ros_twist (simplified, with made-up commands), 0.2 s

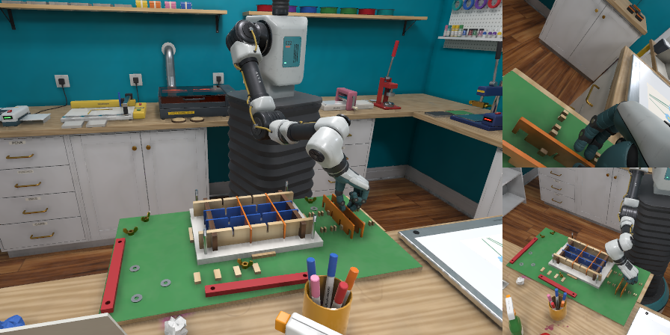R 539 -164 60, 0 0 -100, 34 94 0, 10, tips 15 34 124, 24 60 125, 6 59 125, -10 40 66, -22 39 59. Base. Camera 1050 -858 522, -76 52 -39, 56 83 2

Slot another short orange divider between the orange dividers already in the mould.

twist: {linear: {x: 0.000, y: 0.000, z: -0.008}, angular: {x: 0.00, y: 0.00, z: 0.00}}
gripper: {position: 0.011}
thumb: {thumb_x: 0.000, thumb_y: 0.000, thumb_z: 0.000}
index: {index_x: 0.000, index_y: 0.000, index_z: 0.000}
middle: {middle_x: 0.000, middle_y: 0.000, middle_z: 0.000}
ring: {ring_x: 0.000, ring_y: 0.000, ring_z: 0.000}
little: {little_x: 0.000, little_y: 0.000, little_z: 0.000}
cmd_vel: {linear: {x: 0.000, y: 0.000}, angular: {z: 0.00}}
